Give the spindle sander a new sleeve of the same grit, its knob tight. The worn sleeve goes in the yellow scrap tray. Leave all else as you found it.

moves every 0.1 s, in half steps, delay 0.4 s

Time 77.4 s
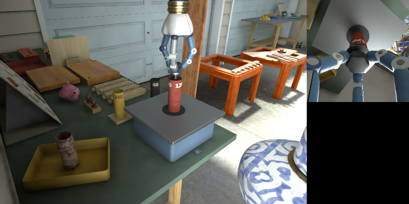C528 R518544402501600500568499427031t500475646i521512646m481511646e595472377

R502512501
R500514500
R500512500
hold
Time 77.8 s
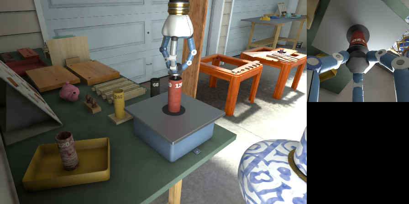C528 R518544402501600500568500427031t500475646i521512646m481511646e596472377

R500502500
Ri483486490m517488490
hold
R500502500500504500500
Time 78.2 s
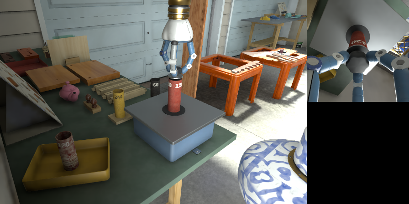C528 R518548401501600500568500427031t500476646i521512646m481511646e595473378

R501502503500518500500
R501502503500536500500
R501502503500566500500
R500500504500592500500
R500502504500604500500
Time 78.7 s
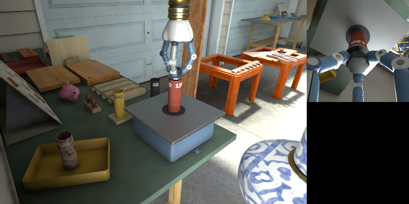C528 R518548401500600500568500427031t500476646i521512646m481511646e595472377

R500502504500606500500
R501502503500606500500
R503502503500606500500
R504502502500608500500
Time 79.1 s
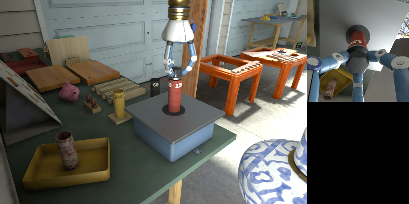C528 R519548401500600500528500404031t500475646i521512646m481511646e594470373

R504502502500606500500
R504502502498606499500
R502502501498608499500
R503502499500606500500
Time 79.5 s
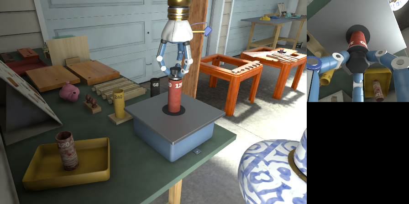C528 R519548401500600500451500413031t500475646i521512646m481511646e591468367

R503502499500606500500e498498490
R503502499500606500500
R501502498500606500500m516487491
R502502496500606500500
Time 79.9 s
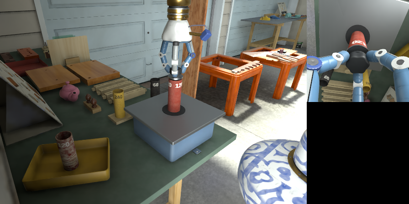C528 R519548400500600499403500474031t500475646i521512646m481511646e588467364

R502502496500606500500
R499502497500606500500
R499502497500606500500
R499502497499606502500
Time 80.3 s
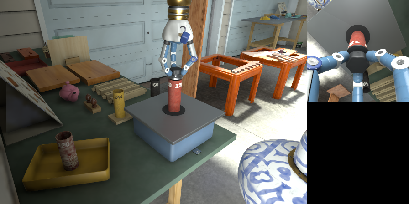C528 R519548400500600500414500550031t500475646i521512646m481511646e587467362

R499502497500606500500
R497502497500606500500
R496502498500606500500
R496502498500606500500
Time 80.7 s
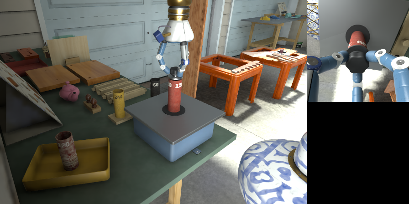C528 R518548400500600500466500594031t500475646i521512646m481510646e586466359

R496502498500606500500
R496502500502606501500
R496502500502606501500
R497502501500606500500
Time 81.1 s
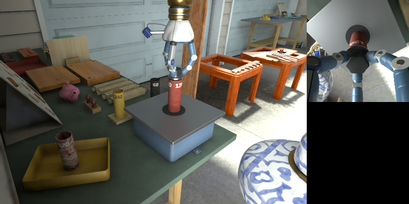C528 R518548400500600500552500586031t500475646i520512646m481510646e584466357

R497502503500604500500e499500502
R497502503500590500500
R497502503500570500500t500516493i484485491m518488491
R498502504500542500500
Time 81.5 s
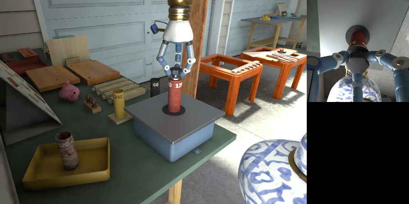C528 R518548401500600501597500523031t500475646i520512646m481510646e583466356

R498502504
hold
hold
Rt500508497i491492496m509493496
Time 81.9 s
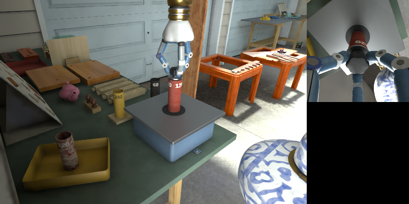C528 R518548401501600500591500459031t500476646i520512646m481511646e583466355

R498500504502496501500t500499500i499500500m501500500
R498500504502482501500i501500500m499500500
R498500504500462500500t500498500i502500500m499500500
R499500502500434500500t500498500i502500500m499501500
R500498500500408500500i502500500
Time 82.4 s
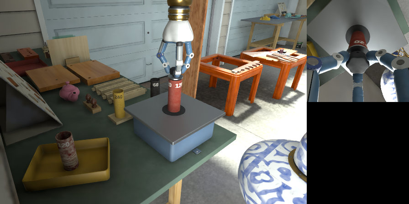C528 R518548401501600500588500453031t500476646i521512646m481511646e583466355

R502498501500396500500t500499500m500501499
R501498503500394500500t500501500m500501499
R500498500500394500500t500501500
R500500500500394500500
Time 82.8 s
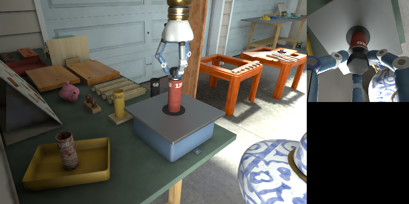C528 R517548401500600501598500481036t500473646i523513646m478512647e583466356

R500500500500394500500
R500500500500394500500t500499500m499501500
R500498500500394500500
R500500500500394500500m498501500
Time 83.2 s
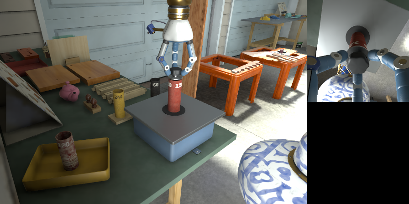C528 R517547401500600501583500556038t500473646i524514646m477513646e584466357

R500500500500396500500t500499500i501501500
R500500500498396499500
R500500500498394499500
R502500501500394500500
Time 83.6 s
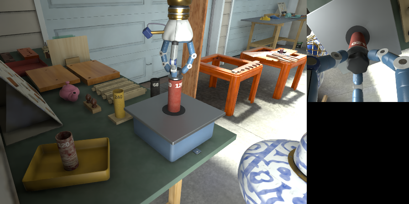C528 R517547399499600501516500599038t500473646i524514646m477514646e585466358

R500500500500394500500
R500498500500394500500t500499500
R500500500500394500500
R500500500500394500500
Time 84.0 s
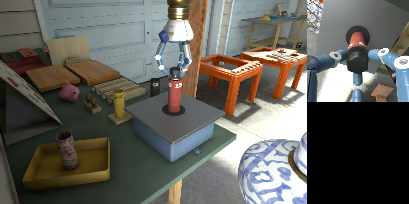C528 R518547399499600499441500581041t500472646i525514647m475514646e586466359

R500500500500394500500
R500498500500394500500e511504516
R500498500500396500500
R502500501500394500500
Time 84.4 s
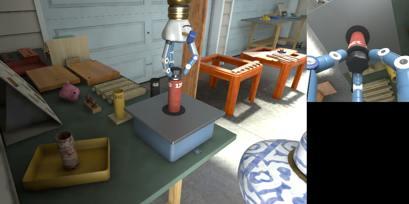C528 R519547400500600499401500514041t500471646i525514647m475514646e587466361

R500500500500394500500
R500500500500398500500
R500500500500412500500
R500500500500430500500
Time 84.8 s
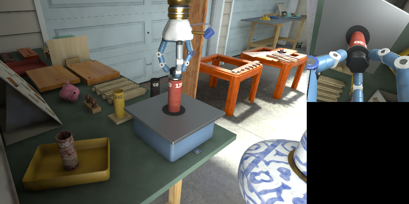C528 R520547401500600499421500438042t500471646i525514647m475514646e589467364

R500500500500460500500
hold
hold
Rt500501500i498499500m502499500
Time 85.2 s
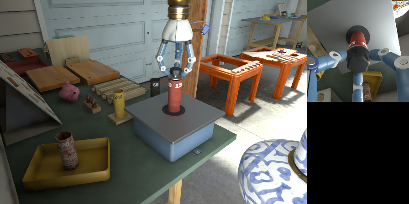C528 R519547401501600500477500403042t500471646i525514647m475514646e590468367

R500498500500502500500t500504500i496498500m504498500
R500498500500504500500
R500500500500510500500t500504501i496498500m504498500
R500500500500526500500t500504501i500499500m501499500
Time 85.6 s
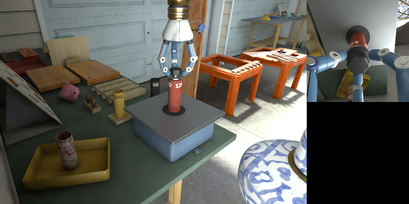C528 R519547402501600500502500400042t500471646i525514647m475514646e591468368

R500500500500548500500t500504500m499500500
R500500500500574500500t500505498i492496497m507495497
R501500498500594500500t500510495i483492492m515491493
R501500498500600500500t500515492i477489488m521488489
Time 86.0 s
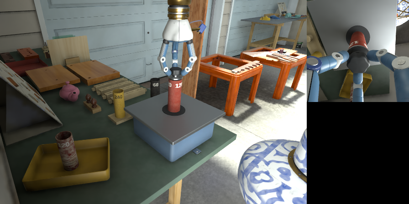C528 R519547402501600500498500400035t500475646i522513647m478513647e590468367

R500500500500604500500i478490489
R500498500500604500500
R498498499500604500500t500514494
R498498499500604500500i479491490
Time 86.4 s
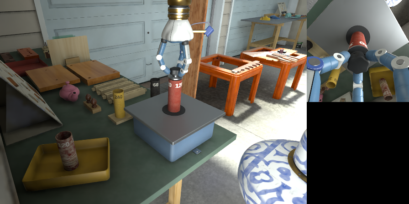C528 R520547401501600499449500414031t500477646i522511646m479512646e589467365

R498498499500604500500e497498497
R498498499500604500500
R500498500500606500500
R498498499500604500500
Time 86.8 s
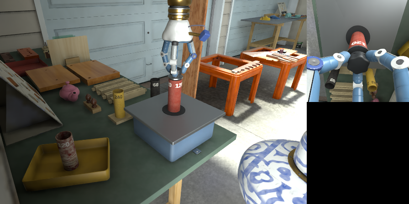C528 R520548400500600499403500476030t500477646i521511646m480511646e587467362

R498498499500604500500
R500498500500604500500
R500498500500604500500
R500498500500606500500
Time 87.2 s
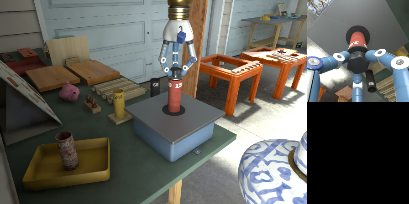C528 R519548399499600499420500560030t500477646i521511646m480511646e586466360

R500498500500604500500
R500498500500604500500
R500498500500604500500m520491490
R500498500500606500500
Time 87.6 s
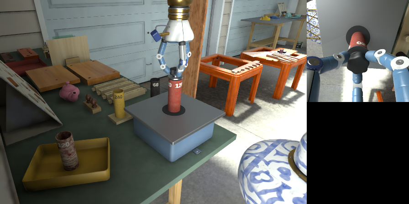C528 R518548399499600500486500599030t500477646i520511646m480511646e585466358

R500498500500604500500
R500500500500604500500
R500500500500604500500
R500498500500604500500
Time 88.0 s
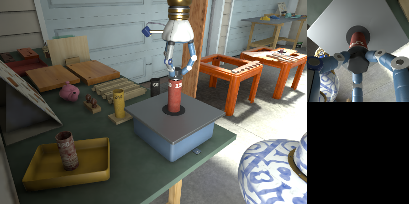C528 R517548400499600500561500579030t500477646i520511646m480511646e584466357

R500498500501600498500
R500498500501588498500
R500498500500570500500
R502498501500540500500
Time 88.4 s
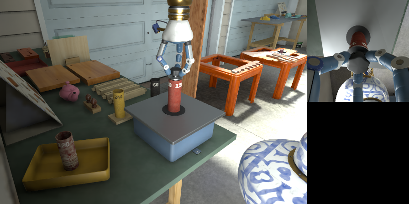C528 R517548401500600500598500522030t500477646i521511646m480511646e583466355

hold
hold
hold
Rt500507497i489496496m510495496
